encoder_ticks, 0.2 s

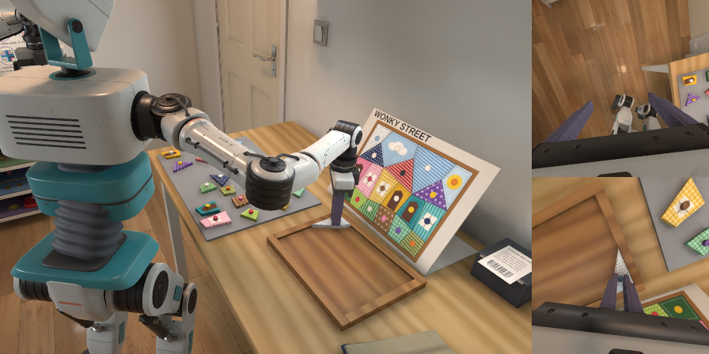R joints 102 130 -102 103 -98 89 -121, 130 -642 817, 0 0 -100, 100 9 0, 13. L joints 117 65 -84 121 -64 110 -89, 332 280 1045, 0 0 -100, 50 -87 0, 128. Torso joints 302. Base. Camera -713 -571 1451, 85 13 -52, 15 -99 0
3213,3529,885,3218,930,3063,666,13,3380,2792,1093,3427,1325,3295,1036,128,302,0,0,2048

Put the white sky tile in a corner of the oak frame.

3214,3526,880,3214,929,3059,666,9,3380,2792,1093,3427,1325,3295,1036,128,302,0,0,2048
